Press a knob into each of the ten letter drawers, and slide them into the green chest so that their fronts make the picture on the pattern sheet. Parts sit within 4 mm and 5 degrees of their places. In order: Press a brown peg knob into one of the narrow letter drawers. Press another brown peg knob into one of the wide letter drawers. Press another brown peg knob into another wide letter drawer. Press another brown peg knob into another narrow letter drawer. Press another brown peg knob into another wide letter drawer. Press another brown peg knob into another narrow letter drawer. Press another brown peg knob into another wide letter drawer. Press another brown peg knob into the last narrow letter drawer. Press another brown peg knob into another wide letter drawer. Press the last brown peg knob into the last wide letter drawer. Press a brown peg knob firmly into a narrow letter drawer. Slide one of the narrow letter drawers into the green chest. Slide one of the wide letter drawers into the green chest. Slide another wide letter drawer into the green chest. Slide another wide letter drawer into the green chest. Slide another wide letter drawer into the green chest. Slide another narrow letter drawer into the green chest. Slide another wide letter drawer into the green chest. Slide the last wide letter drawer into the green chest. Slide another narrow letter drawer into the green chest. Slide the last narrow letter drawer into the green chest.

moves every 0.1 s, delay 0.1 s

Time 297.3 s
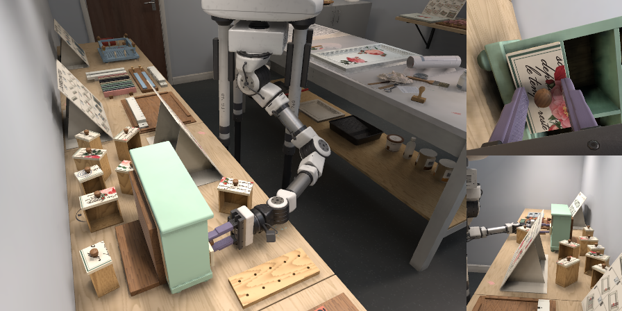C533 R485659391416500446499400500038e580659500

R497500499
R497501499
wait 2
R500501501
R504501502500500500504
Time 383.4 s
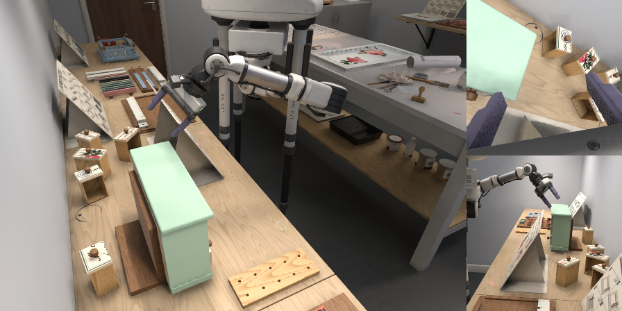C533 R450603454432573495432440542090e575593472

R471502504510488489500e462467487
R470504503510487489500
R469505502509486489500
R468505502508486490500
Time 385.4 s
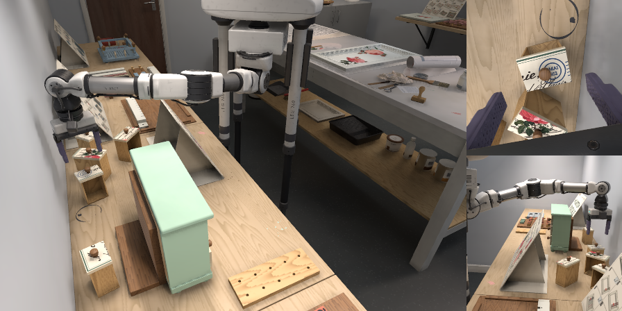C533 R386636459501600499421501439090e476583472

R498523500500499500500
R500517500
R501511500
R500506500
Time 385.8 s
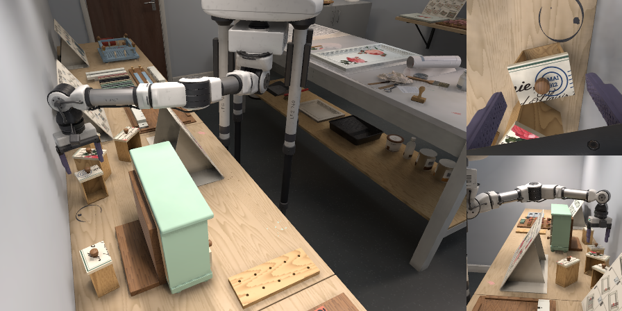C533 R386645459502600499422501438090e474588472

hold
hold
R500500500
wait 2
Re500494501
Re500486504
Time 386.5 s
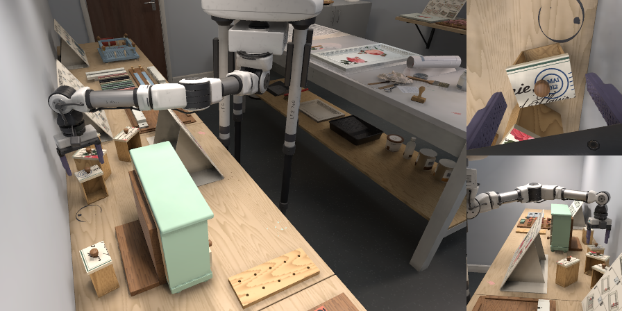C533 R385646459501600499422501438090e475589471

Re499480506
Re498480507
hold
hold
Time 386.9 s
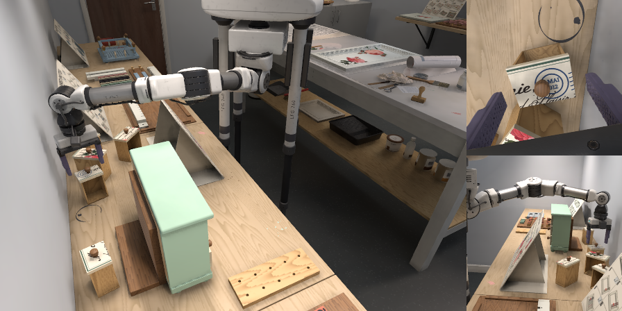C533 R385646459502600499422501438090e474582473

hold
hold
R500502500
R500504501
R501508501
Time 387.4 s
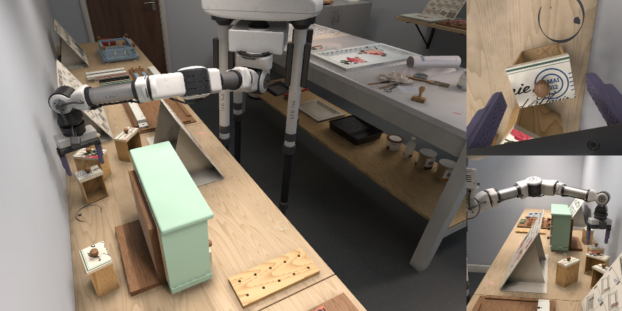C533 R385647459501600499422501438090e474581474

R501510501
R501512501
R501513501e500502500
R501512501
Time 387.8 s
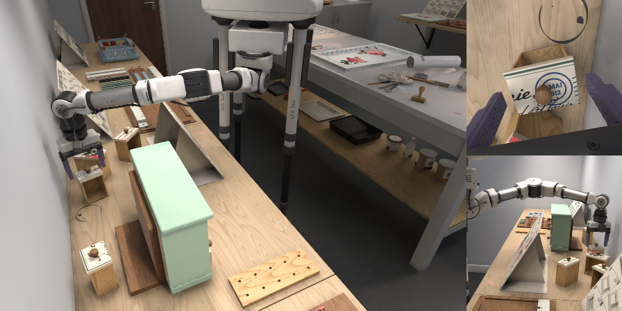C533 R386651460501600499422501438090e474583473

R500509500
R500507500
R500506500
R500504500
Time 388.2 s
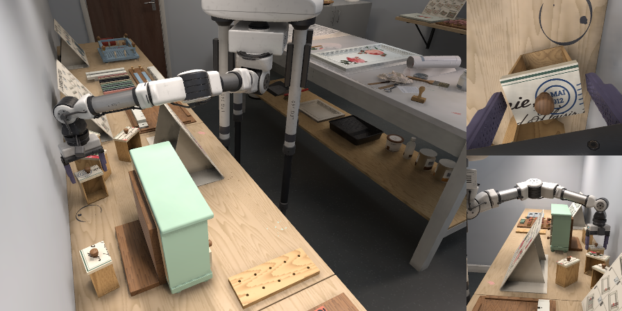C533 R386655460502600499422501438090e474584473

R500503500
hold
hold
R500500500500500500460
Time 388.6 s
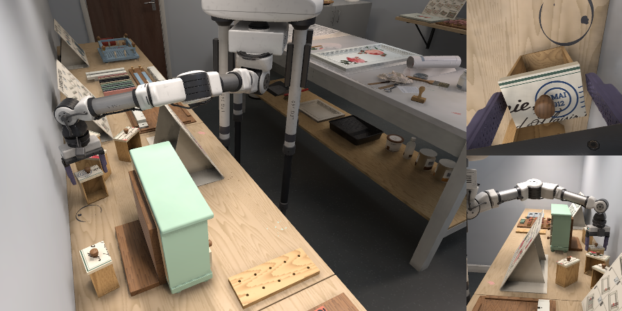C533 R386656460502600499422501438090e474584473

R500500500500500500460
R500500500500500500460
hold
R500500500500500500460
R500500500500500500460
R500500500500500500490
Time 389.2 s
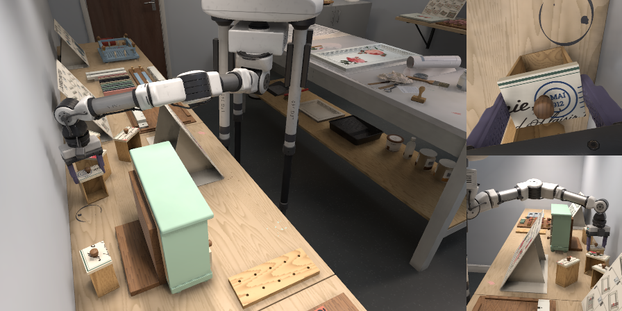C533 R386656460502600499422501438074e474584473

R500499500500500500490
R501499500500500500490
R500498500
R500497499
R500495499
R500494499
R500492500
